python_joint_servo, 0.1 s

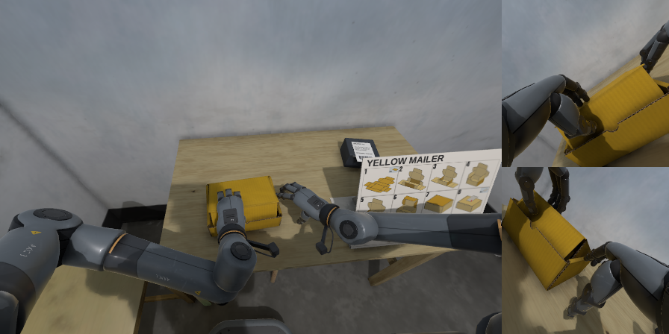R joints 43 78 -92 109 -76 -23 148, 473 -142 70, 36 27 -89, 72 53 45, 94, tips 17 -8 123, 29 102 125, 6 102 125, -18 102 121. L joints 47 41 -101 122 -22 -102 115, 441 37 120, 49 8 -87, -86 -13 -49, 42, tips 17 -20 124, 26 -78 125, 6 -79 125, -15 -79 121. Torso joints 697. Base. Head -2 49. Camera 127 -2 669, 66 -2 -75, -3 -100 0
right.servo_j([0.755, 1.353, -1.610, 1.907, -1.325, -0.399, 2.578])
right.gripper.move(0.094)
right.move_thumb(0.017, -0.008, 0.123)
right.move_index(0.029, 0.102, 0.125)
right.move_middle(0.006, 0.102, 0.125)
right.move_ring(-0.018, 0.102, 0.121)
left.servo_j([0.828, 0.707, -1.759, 2.132, -0.382, -1.788, 2.007])
left.gripper.move(0.042)
left.move_thumb(0.017, -0.020, 0.124)
left.move_index(0.026, -0.078, 0.125)
left.move_middle(0.006, -0.079, 0.125)
left.move_ring(-0.015, -0.079, 0.121)
torso.move(0.697)
base.move(0.000, 0.000, 0.000)
head.move(-0.028, 0.851)

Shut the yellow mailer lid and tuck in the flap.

right.servo_j([0.758, 1.347, -1.615, 1.901, -1.306, -0.390, 2.559])
right.gripper.move(0.091)
right.move_thumb(0.017, -0.008, 0.124)
right.move_index(0.028, 0.096, 0.126)
right.move_middle(0.006, 0.101, 0.125)
left.servo_j([0.822, 0.731, -1.715, 2.185, -0.262, -1.752, 1.985])
left.gripper.move(0.063)
left.move_thumb(0.017, -0.007, 0.124)
left.move_index(0.027, -0.088, 0.125)
left.move_middle(0.006, -0.087, 0.124)
left.move_ring(-0.016, -0.087, 0.121)
head.move(-0.026, 0.851)
